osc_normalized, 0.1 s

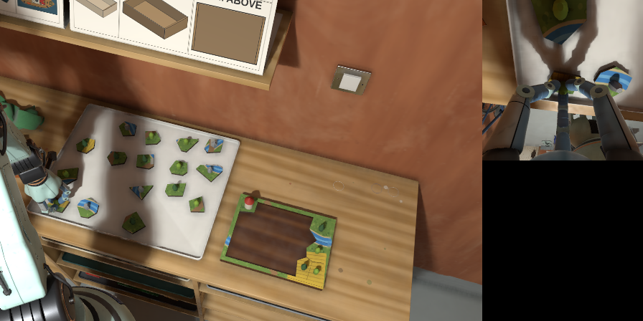R 316 243 32, 0 0 -100, -34 -94 0, 10, tips 0 -13 146, 13 6 146, -10 6 147. Base. Camera -83 -381 1200, 51 10 -85, 27 -96 4

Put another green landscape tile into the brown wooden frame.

[0.000, 0.000, 0.025, 0.000, 0.000, -0.028, 1.00, 0.000, 0.000, 0.000, 0.000, 0.000, 0.000, 0.000, 0.000, 0.000, 0.000, 0.000, 0.000]
